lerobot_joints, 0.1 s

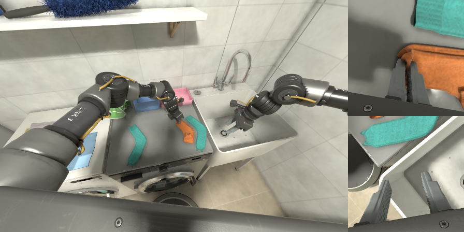R joints 94 49 -104 111 -60 5 71, 498 -248 441, 5 34 -94, 99 -15 0, 44. L joints 84 4 -114 65 -49 6 107, 611 18 319, 9 -26 -96, -74 -66 11, 5. Torso joints 807. Base. Head 5 50. Camera 127 7 948, 64 6 -77, 9 -100 0
{"right_j1.pos": 94.1, "right_j2.pos": 49.3, "right_j3.pos": -103.5, "right_j4.pos": 111.1, "right_j5.pos": -60.4, "right_j6.pos": 5.5, "right_j7.pos": 70.9, "right_grip.pos": 40, "left_j1.pos": 83.7, "left_j2.pos": 4.2, "left_j3.pos": -113.7, "left_j4.pos": 64.8, "left_j5.pos": -49.3, "left_j6.pos": 6.0, "left_j7.pos": 106.6, "left_grip.pos": 4, "t1.pos": 806.5, "forward.pos": 0.0, "left.pos": 0.0, "turn_left.pos": 0.0, "pan.pos": 5.1, "tilt.pos": 49.9}

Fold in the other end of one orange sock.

{"right_j1.pos": 94.2, "right_j2.pos": 49.4, "right_j3.pos": -103.5, "right_j4.pos": 111.2, "right_j5.pos": -60.4, "right_j6.pos": 5.4, "right_j7.pos": 70.9, "right_grip.pos": 40, "left_j1.pos": 85.2, "left_j2.pos": 4.1, "left_j3.pos": -113.0, "left_j4.pos": 68.6, "left_j5.pos": -51.3, "left_j6.pos": 1.8, "left_j7.pos": 110.0, "left_grip.pos": 0, "t1.pos": 806.6, "forward.pos": 0.0, "left.pos": 0.0, "turn_left.pos": 0.0, "pan.pos": 5.1, "tilt.pos": 49.9}
